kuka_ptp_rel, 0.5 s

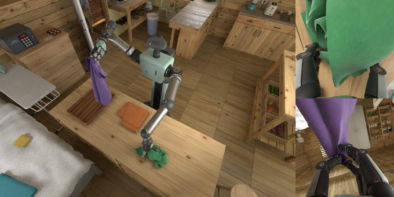R joints 155 57 -94 111 -72 3 58, 551 -232 682, 91 24 -34, -20 97 17, 1, tips 0 -7 144, 23 -7 142, 0 12 149, -23 -8 142. L joints 92 23 -129 40 -63 30 -61, 686 361 20, 0 0 -100, 100 8 0, 126, tips 0 76 145, 23 -74 146, 0 -74 147, -23 -74 147. Torso joints 732. Base. Camera 1009 566 1312, -50 -34 -80, -58 81 2

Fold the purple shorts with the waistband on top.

R: GRIP(0.0)
L: PTP_REL {A1 0.02, A2 0.03, A3 0.02, A4 0.06, A5 0.00, A6 -0.03, A7 0.01}
L: GRIP(106.7)
L: SET_thumb({thumb_x 0.0, thumb_y -11.6, thumb_z 0.5})
L: SET_index({index_x 0.0, index_y 16.2, index_z 0.9})
L: SET_middle({middle_x 0.0, middle_y 14.8, middle_z 0.4})
L: SET_ring({ring_x 0.0, ring_y 14.8, ring_z 0.4})
